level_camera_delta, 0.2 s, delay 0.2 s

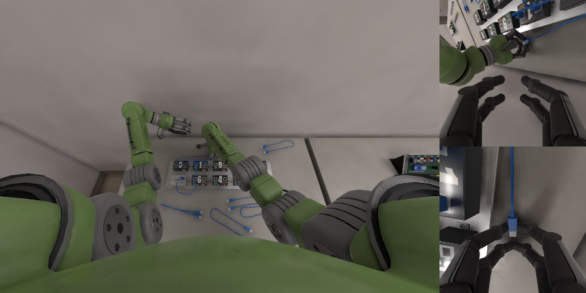R -40 831 416, 0 100 0, -22 0 98, 8, tips 19 -11 146, 18 13 145, -18 5 145, -18 -4 145. L -175 634 467, 74 66 12, -66 71 24, 27, tips 19 21 147, 18 -22 147, -18 -21 147, -18 22 147. Base. Head 0 60. Camera 845, 0 87 49, 100 0 0

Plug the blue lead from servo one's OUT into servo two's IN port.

R501478501502502502492t500530482i500460471m500462471r500538470 L500500500t500500500i500500500m500500500r500500500 B500500500 E499500
